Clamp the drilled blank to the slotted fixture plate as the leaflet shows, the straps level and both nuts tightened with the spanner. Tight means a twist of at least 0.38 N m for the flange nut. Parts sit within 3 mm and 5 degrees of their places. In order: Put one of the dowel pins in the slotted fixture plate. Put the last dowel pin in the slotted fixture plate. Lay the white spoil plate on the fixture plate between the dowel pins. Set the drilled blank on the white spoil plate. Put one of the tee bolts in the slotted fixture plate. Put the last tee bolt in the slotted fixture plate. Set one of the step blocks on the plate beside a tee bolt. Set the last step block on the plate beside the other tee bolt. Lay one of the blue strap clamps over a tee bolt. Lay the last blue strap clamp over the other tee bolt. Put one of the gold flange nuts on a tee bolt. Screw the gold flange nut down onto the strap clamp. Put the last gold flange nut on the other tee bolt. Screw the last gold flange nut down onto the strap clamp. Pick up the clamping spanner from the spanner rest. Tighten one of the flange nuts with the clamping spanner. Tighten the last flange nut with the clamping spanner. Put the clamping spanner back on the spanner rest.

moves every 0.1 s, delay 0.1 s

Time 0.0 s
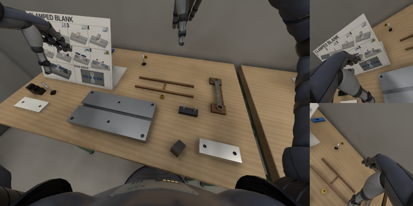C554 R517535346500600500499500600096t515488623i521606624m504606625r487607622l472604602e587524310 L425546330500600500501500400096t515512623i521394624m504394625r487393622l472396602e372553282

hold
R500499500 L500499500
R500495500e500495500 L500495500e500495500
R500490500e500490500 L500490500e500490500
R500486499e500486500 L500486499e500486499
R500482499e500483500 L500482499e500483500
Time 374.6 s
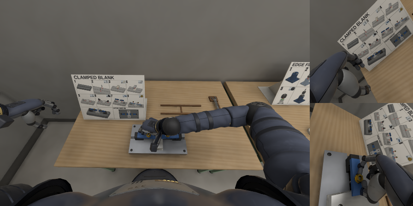C554 R489648309498600499416498554000t507536606i526558609m507544572r490541563l478541557e591586302 L390600307500600500483500401049t515485624i524422625m506421625r490460566l479461560e365555206

Rt507502498i496496497
Rt508502498i496497497
Rt508502498i496497498
Rt508503498i496497498
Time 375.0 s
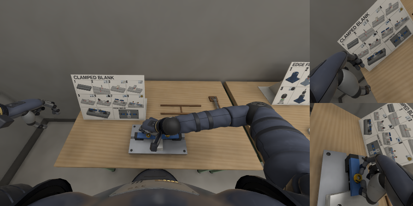C554 R489648309498600499416498554001t510535606i523558609m507544572r490541563l478541557e591586302 L390600307500600500483500401049t515485624i524422625m506421625r490460566l479461560e365555206

R499500496t507503499
Rt507502499
Rt506496501i499505501
Rt506494500i499508501
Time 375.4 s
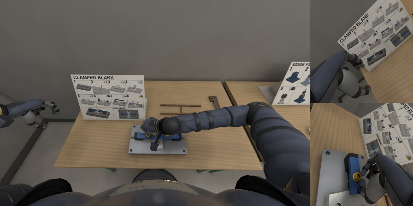C554 R490648309498600500416498555000t514536605i519556607m507544572r490541563l478541557e591586302 L390600307500600500483500401049t515485624i524422625m506421625r490460566l479461560e365555205

Rt504494500
Rt500498500i504504500
Rt492501500i508499500
Rt489503500i511496500
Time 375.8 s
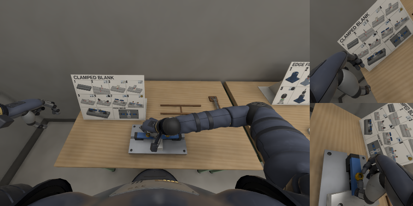C554 R489648308498600499416498554009t516530606i520564608m507544572r490541563l478541557e591586302 L390600307500600500483500401049t515485624i524422625m506421625r490460566l479461560e365555206

Rt491503500i507495500
Rt497504500i502495500
Rt502506500i497493499
Rt505507499i496493498
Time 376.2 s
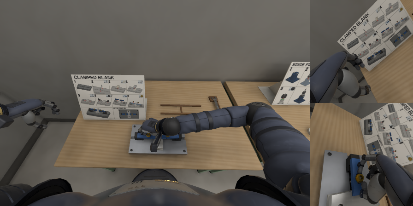C554 R489648308498600499416498554002t506534606i528559608m507544572r490541563l478541557e591586302 L390600307500600500483500401049t515485624i524422625m506421625r490460566l479461560e365555206

Rt505505499
Rt506504498i497495498
Rt506503498i496496498
Rt507503498i495496497
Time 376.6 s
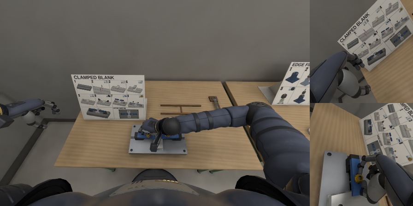C554 R489648309498600499416498554000t508536607i527558609m507544572r490541563l478541557e591586302 L390600307500600500483500401049t515485624i524422625m506421625r490460566l479461560e365555206

Rt508503498i495496497
Rt508503498i495496498
Rt509503498i496497498
hold
